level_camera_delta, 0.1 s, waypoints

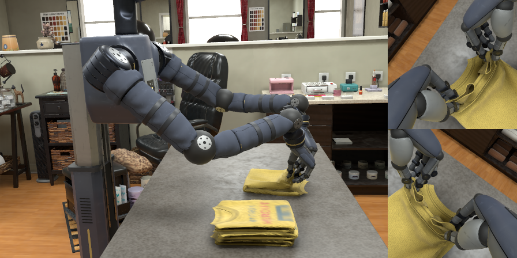R 307 476 1310, -36 89 27, 93 34 13, 1, tips 13 40 125, 18 55 126, 4 57 125, -13 49 121, -28 50 109. L 344 476 1422, -45 89 0, -67 -34 66, 0, tips 13 -41 124, 21 -51 126, 4 -55 124, -13 -47 122, -27 -49 109. Base. Camera 543, -1 23 97, 100 4 0

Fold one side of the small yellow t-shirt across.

R508517497502500506499t505529487i501483493m501495498r500499501l500500500 L509517496501500502500t506475489i498517493m500505498r500500499l499499500 B500500500
